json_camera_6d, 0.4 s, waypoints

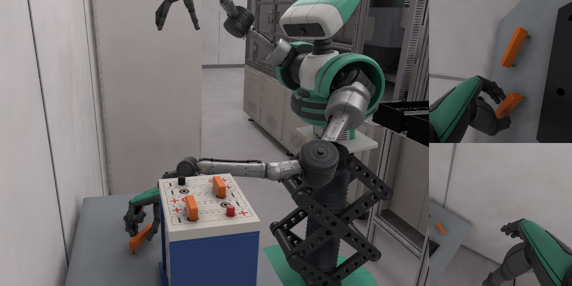R -114 -371 1177, -1 94 34, -99 4 -15, 96, tips 15 -12 123, 21 106 124, 4 106 125, -13 107 122, -28 104 102. L -195 242 991, -18 98 -7, 92 14 -37, 32, tips 15 -23 124, 24 -70 126, 7 -70 126, -10 -40 66, -21 -39 59. Base. Camera 607, 1 -94 -34
{"right": {"position": [-0.114, -0.371, 1.177], "rotation": [0.156, 0.340, -0.927, -0.988, 0.045, -0.149], "gripper": 0.096, "thumb": [0.015, -0.012, 0.123], "index": [0.021, 0.106, 0.124], "middle": [0.004, 0.106, 0.125], "ring": [-0.013, 0.107, 0.122], "little": [-0.028, 0.104, 0.102]}, "left": {"position": [-0.195, 0.242, 0.991], "rotation": [0.350, 0.132, 0.927, 0.919, 0.145, -0.368], "gripper": 0.032, "thumb": [0.015, -0.023, 0.124], "index": [0.024, -0.070, 0.126], "middle": [0.007, -0.070, 0.126], "ring": [-0.010, -0.040, 0.066], "little": [-0.021, -0.039, 0.059]}, "base": [0.000, 0.000, 0.000]}

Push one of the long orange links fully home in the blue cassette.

{"right": {"position": [-0.114, -0.371, 1.177], "rotation": [0.156, 0.340, -0.927, -0.988, 0.045, -0.149], "gripper": 0.096, "thumb": [0.015, -0.012, 0.123], "index": [0.021, 0.106, 0.124], "middle": [0.004, 0.106, 0.125], "ring": [-0.013, 0.107, 0.122], "little": [-0.028, 0.104, 0.102]}, "left": {"position": [-0.195, 0.241, 0.991], "rotation": [0.350, 0.132, 0.927, 0.919, 0.144, -0.368], "gripper": 0.015, "thumb": [0.015, -0.031, 0.124], "index": [0.024, -0.059, 0.126], "middle": [0.007, -0.060, 0.126], "ring": [-0.010, -0.040, 0.066], "little": [-0.021, -0.039, 0.059]}, "base": [0.000, 0.000, 0.000]}
